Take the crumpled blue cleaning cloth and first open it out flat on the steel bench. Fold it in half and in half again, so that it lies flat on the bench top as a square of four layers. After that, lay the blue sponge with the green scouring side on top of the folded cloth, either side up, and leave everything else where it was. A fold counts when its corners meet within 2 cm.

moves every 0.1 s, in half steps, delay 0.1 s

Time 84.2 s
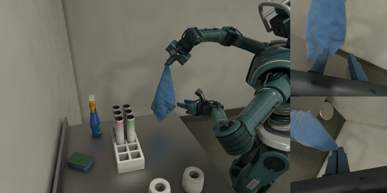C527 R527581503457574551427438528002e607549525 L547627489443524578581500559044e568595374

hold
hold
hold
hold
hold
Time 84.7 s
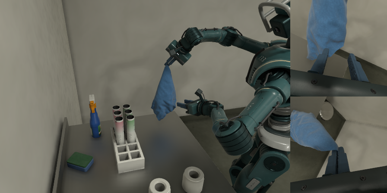C527 R527581503457574551427438528002e607549525 L547627489443524578581500559044e568595374

hold
hold
hold
hold
hold
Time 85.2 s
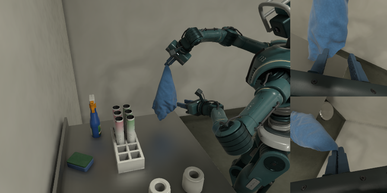C527 R527581503457574551427438528002e607549525 L547627489443524578581500559044e568595374

hold
hold
hold
hold
hold
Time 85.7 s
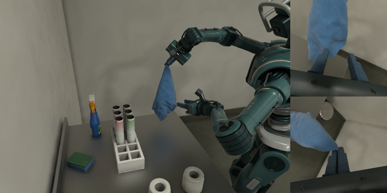C527 R527581503457574551427438528002e607549525 L547627489443524578581500559044e568595374

hold
hold
hold
hold
hold
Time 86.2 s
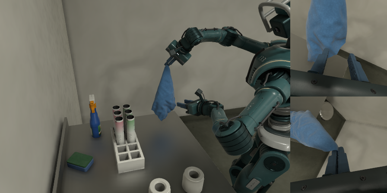C527 R527581503457574551427438528002e607549525 L547627489443524578581500559044e568595374

hold
hold
L509502510503488503500
L520502521504474506500
L527502530506466507500
L528500532508460507500e486598608
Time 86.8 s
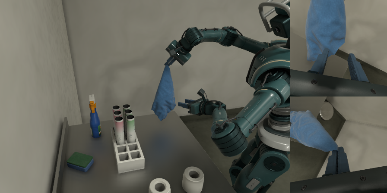C527 R527581503457574551427438528002e607549525 L549627491435521573575501566044e566601380

L523502530507460509500e497592613
L516502530505462508497e510580607
L507504533505460508500e521572611
R500500500 L501504537505458510500
L497506542503458510500e548562609
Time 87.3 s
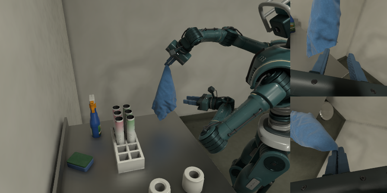C527 R527581503457574551427438528002e607549525 L554628500412512545545500589041e566625410

L492504542503456510497e564560600
L492506538503458508500e572552590
L493506534502466507500e567538575
L497504520500480504500e541520544
hold
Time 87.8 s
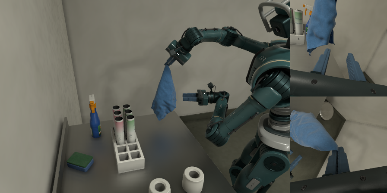C527 R527581503457575551427438528002e607549524 L553630510400504508508500600038e583639436

hold
hold
hold
hold
hold
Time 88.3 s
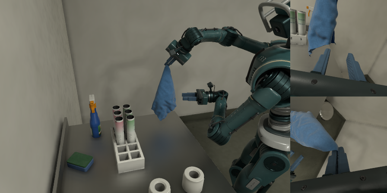C527 R527581503457574551427438528002e607549525 L553630511400503505505500600038e584640438

hold
hold
hold
hold
hold
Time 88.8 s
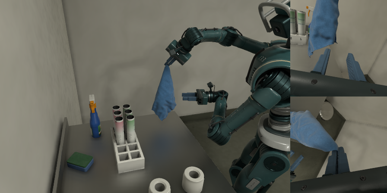C527 R527581503457574551427438528002e607549525 L553630511400503505505500600038e584640438

hold
hold
hold
hold
hold
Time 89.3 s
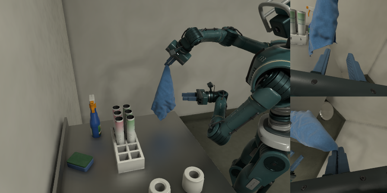C527 R527581503457574551427438528002e607549525 L553630511400503505505500600038e584640438

hold
hold
hold
hold
hold
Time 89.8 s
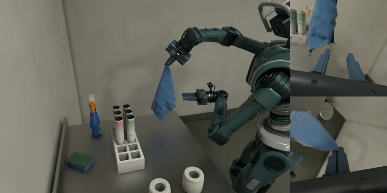C527 R527581503457574551427438528002e607549525 L553630511400503505505500600038e584640438

hold
hold
hold
hold
hold
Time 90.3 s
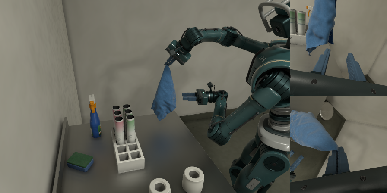C527 R527581503457574551427438528002e607549524 L553630511400503505505500600038e584640438

hold
hold
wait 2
L482502495500490504494e513506505
L466506489500478506489e524510511
L460508487500476506500e527510515
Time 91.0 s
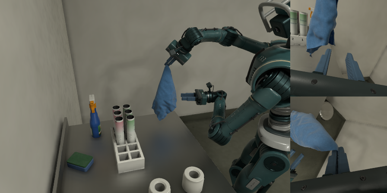C527 R527581503457574551427438528002e607549525 L550631510400501499499500600030e585641438

L459508489500480506500e524510511
L461504491e518510503
L462502494e512508496
L461500496500500500500
L461500496
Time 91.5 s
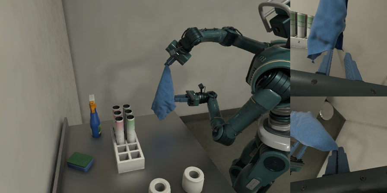C527 R527581503457574551427438528002e607549524 L539632508401498488488500599027e591643440

L464498494
L467498496
L479500498
hold
L500500500
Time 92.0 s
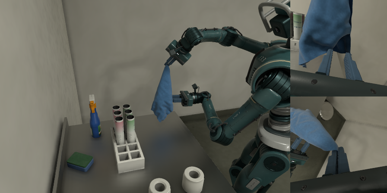C527 R527581503457574551427438528002e607549524 L531632507401498488488500599027e588642439

L501500498500500500473
hold
hold
hold
hold
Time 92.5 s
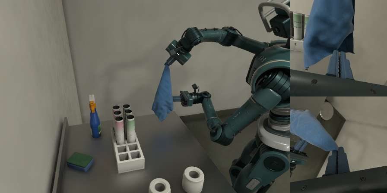C527 R527581503457574551427438528002e607549524 L531632506401498488488500599000e588642438

hold
hold
hold
hold
hold
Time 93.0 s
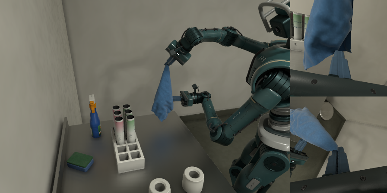C527 R527581503457574551427438528002e607549524 L531632506401498488488500599000e588642438

hold
hold
hold
hold
hold
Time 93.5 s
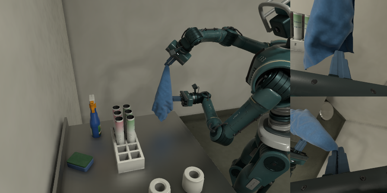C527 R527581503457574551427438528002e607549524 L531632506401498488488500599000e588642438

hold
hold
hold
hold
hold
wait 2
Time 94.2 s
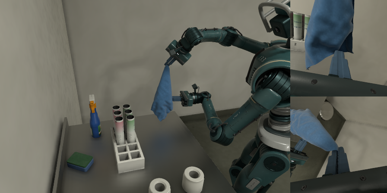C527 R527581503457574551427438528002e607549524 L531632506401498488488500599000e588642438

hold
hold
hold
hold
hold
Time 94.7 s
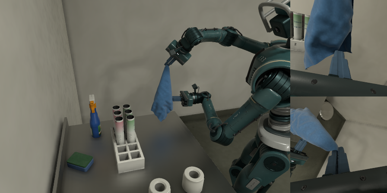C527 R527581503457574551427438528002e607549524 L531632506401498488488500599000e588642438

hold
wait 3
L506500502
L512500502
L514500501
L514500501
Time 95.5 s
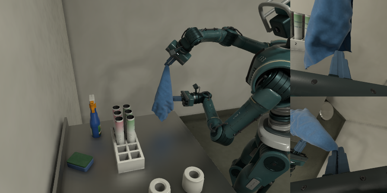C527 R527581503457574551427438528002e607549524 L533632507401498488488500599000e588642439

L512500502
L512500502
L513500501
L514500501
L514500501
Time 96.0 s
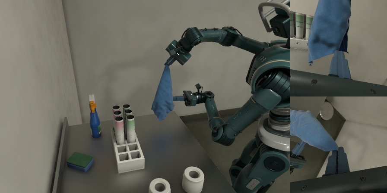C527 R527581503457574551427438528002e607549524 L536632507401498488488500599000e590643439

L512500502
L512500502
L514500501e516506502
L514502501e523510502
L512502502500500500510e522508504
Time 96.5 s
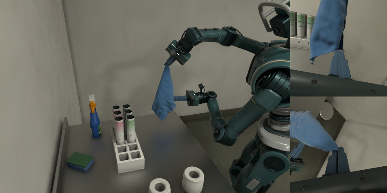C527 R527581503457574551427438528002e607549524 L540632508401498488488500599000e593644440

L514506503500498500508
L514508503500498500517
R500500500 L516514504500496500500
L516518504500494500522e525506512
L516522504500494500500
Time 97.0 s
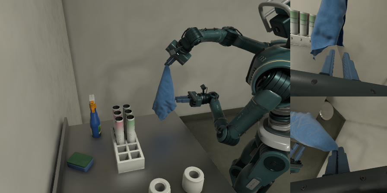C527 R527581503457574551427438528002e607549524 L544635509401498485485500599023e597645442

L514520503
L507512503500498500500
hold
hold
hold
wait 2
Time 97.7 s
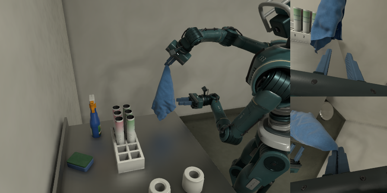C527 R527581503457574551427438528002e607549524 L546638509402498482482500598033e601646444

L482502497
L465502495500500500497
L462502494
L462500494
L462500494
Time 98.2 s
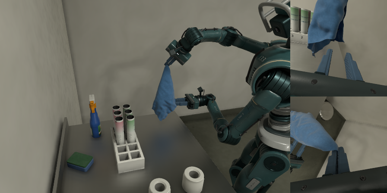C527 R527581503457574551427438528002e607549524 L539638508402498482482500598030e599645443

L464500494
L472494495
L482484497
L490478498
L494476500
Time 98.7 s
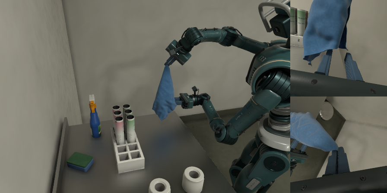C527 R527581503457574551427438528002e607549524 L532636507402498482482500598030e595644442

hold
L500496500500500500497
L503500499500500500509
L500500500500500500490
L500500500500500500490
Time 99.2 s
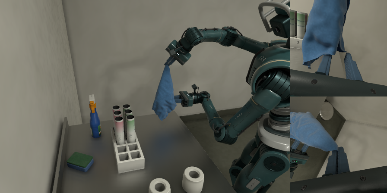C527 R527581503457574551427438528002e607549524 L531634507402499483483500598028e594644442

L500500500500500500490
L500500500500500500491
L500500500500500500491
hold
L500500500500500500495
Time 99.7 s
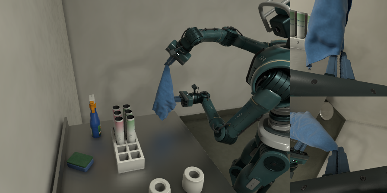C527 R527581503457574551427438528002e607549524 L531633507402499483483500598008e594644442

hold
hold
hold
hold
hold
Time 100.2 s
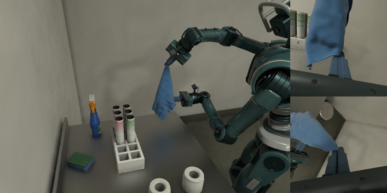C527 R527581503457574551427438528002e607549524 L531633507402499483483500598000e594644442

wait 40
L502504501
L506508500
L506510500
L506508502
L506508502
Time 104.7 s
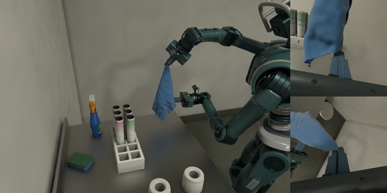C527 R527581503457574551427438528002e607549524 L532635507402499483483500598000e595644442

L506510500
L506510500
L507508503502500501506
L509504504507500505500
L511502504515500510507
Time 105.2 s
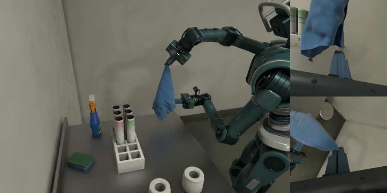C527 R527581503457574551427438528002e607549524 L534637507402498482482499598002e596645442

L513500505523498513500
L515498506528498517505
L514498508530500518500
L514496508530500518505
L515496506530498518500
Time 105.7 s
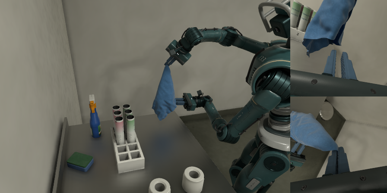C527 R527581503457574551427438528002e607549524 L537637509403489480483476596013e598645445

L517496507531498519505
L517496507531500519500
L515496506530500518505
L515496506530498518500
L515496506528498517500
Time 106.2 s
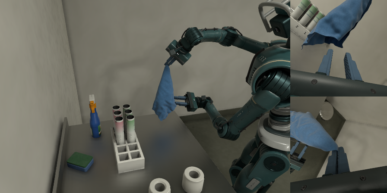C527 R527581503457574551427438528002e607549524 L542636511406478474489447584028e600644450

L509498504517500511500
L502500501506500502500
hold
hold
hold
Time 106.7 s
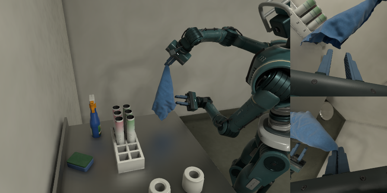C527 R527581503457574551427438528002e607549524 L544636511408474470493435576028e601643453

L487498499
L474494501
L468492500
L470492499
L472492495
